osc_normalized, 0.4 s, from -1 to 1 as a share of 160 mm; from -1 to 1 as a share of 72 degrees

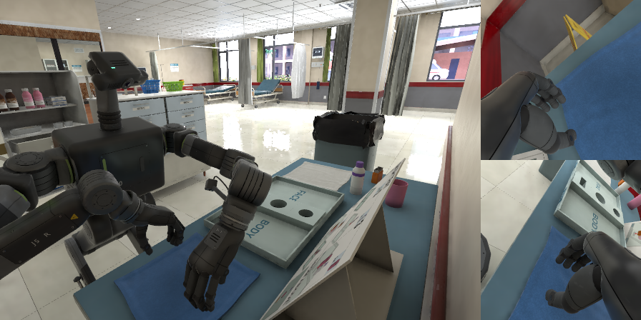R 373 -70 62, 0 0 -100, 8 100 0, 43, tips 15 18 124, 21 76 126, 4 76 125, -12 77 122, -28 78 109. L 572 -84 63, 0 0 -100, 8 100 0, 44, tips 15 -18 124, 21 -77 125, 4 -76 125, -12 -77 122, -28 -79 109. Base. Camera 862 -322 465, -61 72 -34, 77 64 -3

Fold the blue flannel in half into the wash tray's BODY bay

[-0.004, 0.010, -0.041, 0.000, 0.000, 0.000, 0.09, 0.000, 0.000, 0.000, 0.000, 0.000, 0.000, 0.000, 0.000, 0.000, 0.000, 0.000, 0.000, 0.000, 0.000, 0.000, -0.007, 0.008, -0.036, 0.000, 0.000, 0.000, 0.09, 0.000, 0.000, 0.000, 0.000, 0.000, 0.000, 0.000, 0.000, 0.000, 0.000, 0.000, 0.000, 0.000, 0.000, 0.000, 0.000, 0.000, 0.000]
